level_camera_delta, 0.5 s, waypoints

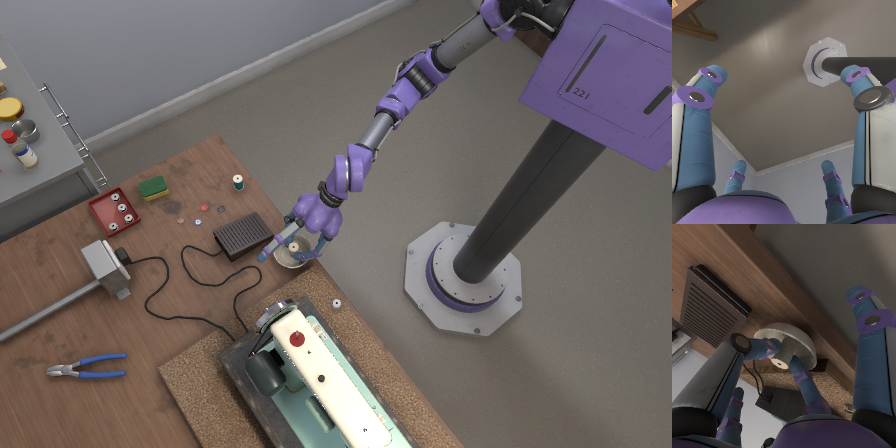R -24 1165 545, -45 82 -35, 61 0 -79, 19, tips 0 -19 178, 116 0 177, 0 19 179, -117 0 177. L 815 614 320, 0 100 0, -83 0 55, 195, tips 0 110 179, 110 0 179, 0 -110 179, -110 0 179. Camera 1174, 6 88 47, 100 -7 0

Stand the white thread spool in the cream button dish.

R499502501500500500485t500507496i500500500m500488494r500500500 L500500500
